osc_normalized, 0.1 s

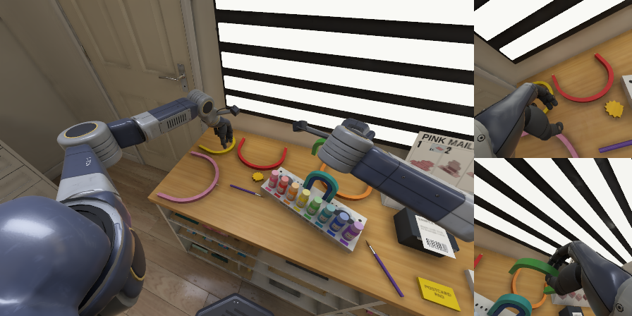R 595 -87 296, 44 -12 -89, 85 -26 45, 12, tips 15 35 123, 24 62 125, 6 62 124, -10 42 56, -22 42 51. L 622 304 149, -14 -20 -97, -98 -13 17, 34, tips 15 -22 125, 23 -72 126, 6 -71 126, -10 -40 66, -21 -39 59. Base. Camera 109 34 653, 64 28 -72, 40 -92 0

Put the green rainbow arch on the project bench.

[-0.041, 0.033, -0.001, 0.003, -0.045, 0.092, 1.00, 0.000, 0.000, 0.000, 0.000, 0.000, 0.000, 0.000, 0.000, 0.000, 0.000, 0.000, 0.000, 0.000, 0.000, 0.000, -0.058, -0.102, 0.081, -0.061, 0.024, -0.063, 0.28, 0.000, 0.000, 0.000, 0.000, 0.000, 0.000, 0.000, 0.000, 0.000, 0.000, 0.000, 0.000, 0.000, 0.000, 0.000, 0.000, 0.000, 0.000]
